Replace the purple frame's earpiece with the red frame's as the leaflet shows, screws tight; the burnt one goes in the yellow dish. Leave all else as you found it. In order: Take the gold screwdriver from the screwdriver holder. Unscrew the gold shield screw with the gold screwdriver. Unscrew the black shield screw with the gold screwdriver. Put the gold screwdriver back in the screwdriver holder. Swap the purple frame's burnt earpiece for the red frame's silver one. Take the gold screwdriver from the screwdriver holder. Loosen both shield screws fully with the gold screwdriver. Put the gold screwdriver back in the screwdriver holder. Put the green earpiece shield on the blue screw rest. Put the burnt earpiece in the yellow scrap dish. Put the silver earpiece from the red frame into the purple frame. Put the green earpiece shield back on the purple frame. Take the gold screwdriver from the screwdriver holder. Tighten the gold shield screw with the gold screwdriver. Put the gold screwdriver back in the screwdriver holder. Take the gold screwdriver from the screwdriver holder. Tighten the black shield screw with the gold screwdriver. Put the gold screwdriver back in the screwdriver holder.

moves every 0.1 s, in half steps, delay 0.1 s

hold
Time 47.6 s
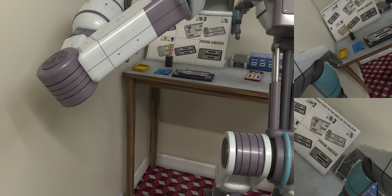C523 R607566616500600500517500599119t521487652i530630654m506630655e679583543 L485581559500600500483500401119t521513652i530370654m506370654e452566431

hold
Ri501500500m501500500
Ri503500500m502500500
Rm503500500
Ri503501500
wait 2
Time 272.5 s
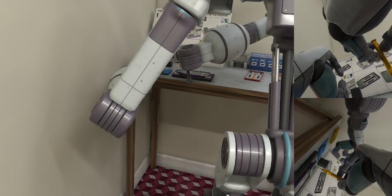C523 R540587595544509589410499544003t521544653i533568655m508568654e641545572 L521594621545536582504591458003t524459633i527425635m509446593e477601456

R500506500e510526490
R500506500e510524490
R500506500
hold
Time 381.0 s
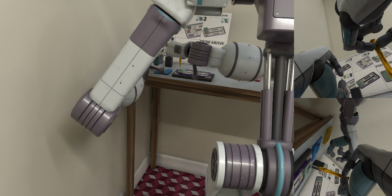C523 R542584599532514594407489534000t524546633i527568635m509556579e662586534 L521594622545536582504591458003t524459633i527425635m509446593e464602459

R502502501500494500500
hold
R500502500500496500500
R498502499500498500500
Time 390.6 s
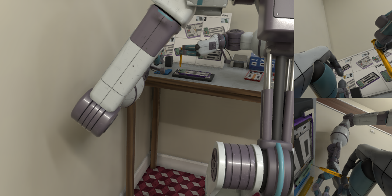C523 R540585597412518543455494411000t524547633i527569635m509556579e693560539 L521594622545536582504591458003t524459633i527425635m509446593e464602459

R500504503500486500500
R499502504500482500500e480490518
R499502504500480500500
R499504504500480500500
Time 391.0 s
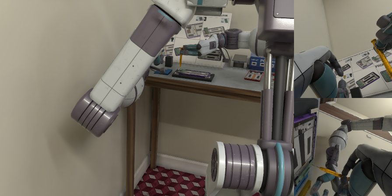C523 R540584597407518533465494406000t524547633i527569635m509556579e690559541 L521594622544536582504591458003t524459633i527425635m509446593e464602459

R500504503500480500500
R500504503500480500500
R499504504500480500500
R498504503500480500500
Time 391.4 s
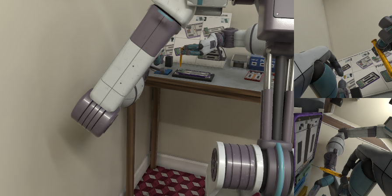C523 R541585597403518519480494402000t524547633i527569635m509556579e685558545 L521594622544536582504591458003t524459633i527425635m509446593e464602459

R498504503500482500500
R498504503501482498500
R498504503501484498500
R498504503500488500500
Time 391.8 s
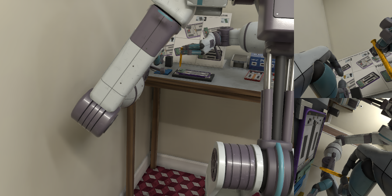C523 R540585597402518506493495400000t524547633i527569635m509556579e678556549 L521594622544536582504591458003t524459633i527425635m509446593e464602459

R499504502500490500500
hold
hold
hold
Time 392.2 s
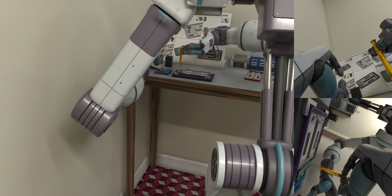C523 R540585597402518500499495400000t524547633i527569635m509556579e674555552 L521594622545536582504591458003t524459633i527425635m509446593e464602459

R500500500
R500496500
R500496500500506500500
R498496499500514500500
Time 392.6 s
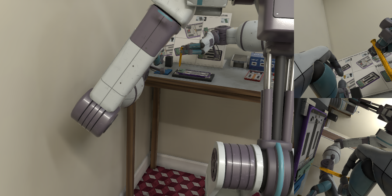C523 R540584597402518501498495400000t525546633i527568635m509556579e674555552 L521594622545536582504591458003t524459633i527425635m509446593e464602459

R500498497500522500500
R502498497500528500500
R503498495500532500500
R501498496500534500500
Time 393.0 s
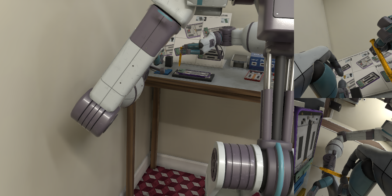C523 R540584598403519518481495402000t525546633i527568635m509556579e682557548 L521594622545536582504591458003t524459633i527425635m509446593e464602459

R501500496500534500500e551508469
R501498496499534502500
R501498496499536502500
R501500496500536500500
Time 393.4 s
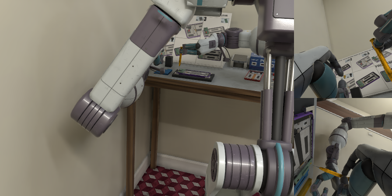C523 R540584598412519544454494411000t525546633i527569635m509556579e694559540 L521594622545536582504591458003t524459633i527425635m509446593e464602459

R501500496502534501500
R500498497502534501500
R500500497500534500500
R498498496500534500500
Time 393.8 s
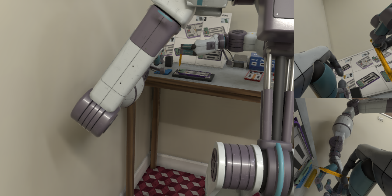C523 R541583598424519563436495424000t525546633i527569635m509556579e698559537 L521594622545536582504591458003t524459633i527425635m509446593e464602459

R498500496500534500500
R498498496500534500500
R498500496500534500500
R497500498500536500500
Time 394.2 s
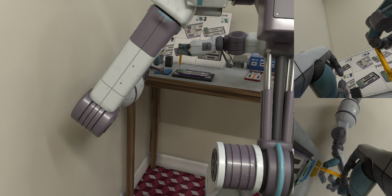C523 R541583598442519579419494442000t525546633i527568635m509556579e700552539 L521594622545536582504591458003t524459633i527425635m509446593e464602459

R497500498500536500500t501505498i501493497
R497500498500534500500
R497500498500534500500
R497500498500534500500
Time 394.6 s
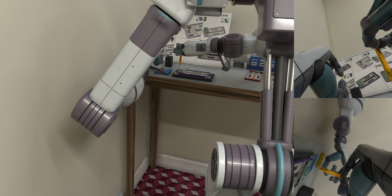C523 R541583599464518591407494465000t525546633i527568635m509556579e696546545 L521594622544536582504591458003t524459633i527425635m509446593e464602459

R497500498500536500500
R495500497500536500500e450522516
R494500498500536497500
R494500498501534498500
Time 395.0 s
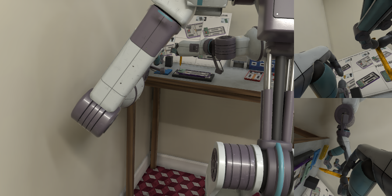C523 R542583599488518598401494489000t525546633i527568635m509556579e688550548 L521594622544536582504591458003t524459633i527425635m509446593e464602459

R494502498500534500500
R494500498500536500500
R494498498500536500500e428540506
R493500500500536500500
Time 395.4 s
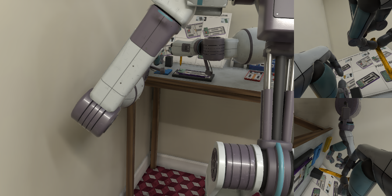C523 R542583599513519597401494514000t525546633i527568635m509556579e675558550 L521594622544536582504591458003t524459633i527425635m509446593e464602459

R494500501501536498500
R494500501501536498500
R494500501500534500500e426530497
R494500501500532500500
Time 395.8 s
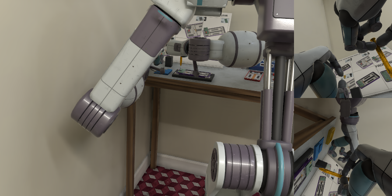C523 R542583599537519591408495539000t525546633i527568635m509556579e661566550 L521594622544536582504591458003t524459633i527425635m509446593e464602459

R496500499500526500500
R496500499500518500500
R496500499
R497504498500500500500
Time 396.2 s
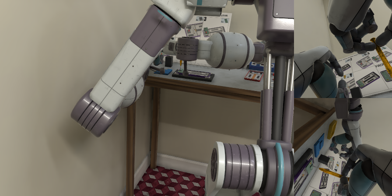C523 R542583598551519584415495553000t525546633i527568635m509556579e650570549 L521594622544536582504591458003t524459633i527425635m509446593e464602459

R498506499500494500500
R500502500501492498500
R500500500
R500500500
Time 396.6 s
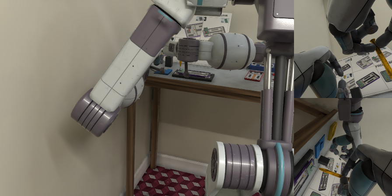C523 R542584598548518586413495550000t525546633i527568635m509556579e651570549 L521594622545536582504591458003t524459633i527425635m509446593e464602459

hold
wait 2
R500500500499498502500
R500498500
R501498498496496502500
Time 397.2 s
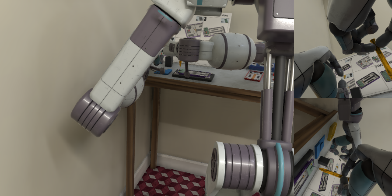C523 R542584598547519586413495549000t525546633i527568635m509556579e651570549 L521594622545536582504591458003t524459633i527425635m509446593e464602459

R500498497496496502500
R500500497496496502500
Re508492503
R500500500499496502500
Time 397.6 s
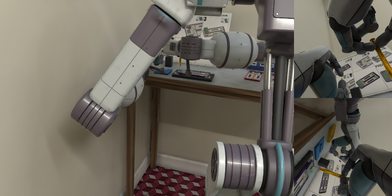C523 R541584598545522587412495547000t525546633i527568635m509556579e653570549 L521594622545536582504591458003t524459633i527425635m509446593e464602459

hold
hold
hold
R501500498498498499500
R503500500498496499500
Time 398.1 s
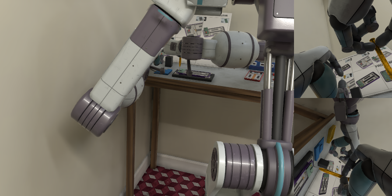C523 R541584598543522587411494546000t525546633i527568635m509556579e654569549 L521594622545536582504591458003t524459633i527425635m509446593e464602459

R503500500500496500500
R500502500499494502500
R500502500499494502500
R503502500500496500500
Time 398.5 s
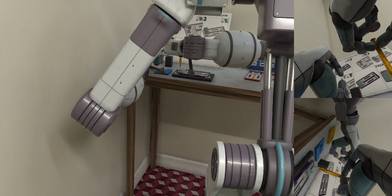C523 R541584598540523588410495543000t525546634i527568635m509556579e656568549 L521594622545536582504591458003t524459633i527425635m509446593e464602459

R503504500500496500500
R500504500500496500500
R500502500500496500500
R500502500
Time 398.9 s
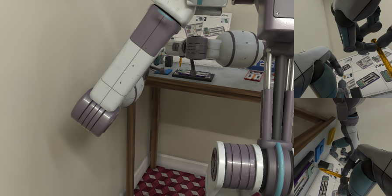C523 R542585598538523590408495540000t524546634i527568635m509556579e658568549 L521594622545536582504591458003t524459633i527425635m509446593e464602459

hold
hold
R500500500
R502498501500498500500
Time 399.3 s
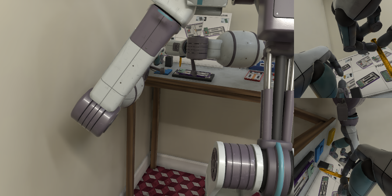C523 R542585598537523590408495539000t524546634i527568635m509556579e659567549 L521594622545536582504591458003t524459633i527425635m509446593e464602459

R500496503500496500500
R499496504497496500500
R500498503496496502500
R500500503498496503500
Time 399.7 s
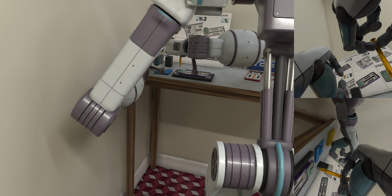C523 R542584598535524591407495537000t525546634i527568635m509556579e660567549 L521594622545536582504591458003t524459633i527425635m509446593e464602459

R502502501499496502500
hold
R500500500
hold
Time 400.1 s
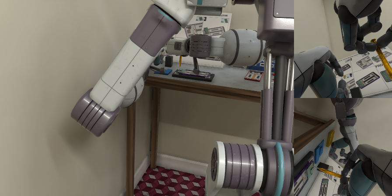C523 R542584598532526591406494535000t525546634i527568635m509556579e662566549 L521594622545536582504591458003t524459633i527425635m509446593e464602459

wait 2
R501500498500498500500
R501498498500496500500
R501498498500496500500
R501500498500496500500
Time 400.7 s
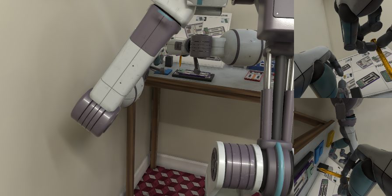C523 R542584598531526592406494533000t525546634i527568635m509556579e663566549 L521594622545536582504591458003t524459633i527425635m509446593e464602459

R500502500500494500500
R500502500500494500500
R500504500500496500500e509492504
R500504500500496500500
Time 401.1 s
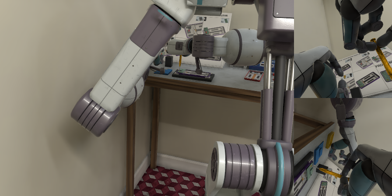C523 R541584598527526593405494530000t525546634i527568635m509556579e665565549 L521594622545536582504591458003t524459633i527425635m509446593e464602459

hold
hold
hold
R502502501500496500500
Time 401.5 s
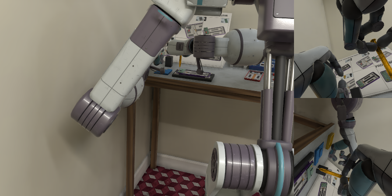C523 R541585598526525593404494528000t525546634i527568635m509556579e666564549 L521594622545536582504591458003t524459633i527425635m509446593e464602459

R502502501500492500500
R503502500500488500500
R503502500500486500500
R504502501500482500500
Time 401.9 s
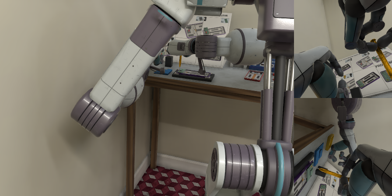C523 R541585598521525594403494523000t525546634i527568635m509556579e669563549 L521594622545536582504591458003t524459633i527425635m509446593e464602459

R503502500500480500500
R503502500500480500500e538472502
R504502501500480500500
R503502502498480499500
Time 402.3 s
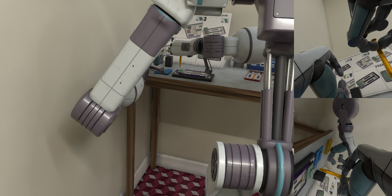C523 R541585598508525596401494510000t524546634i527568635m509556579e676558549 L521594622545536582504591458003t524459633i527425635m509446593e464602459

R504502501498478499500
R504502501500478500500
R503502502499480502500
R502502501499480502500
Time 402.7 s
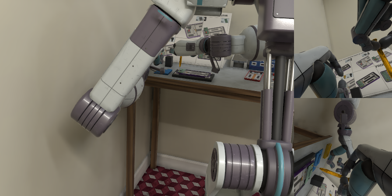C523 R541585598494525597400495495000t524546634i527568635m509556579e684553548 L521594622545536582504591458003t524459633i527425635m509446593e464602459

R502500501500478500500
R503500502500478500500e528472498
R503502502500480500500
R502502501500480500500
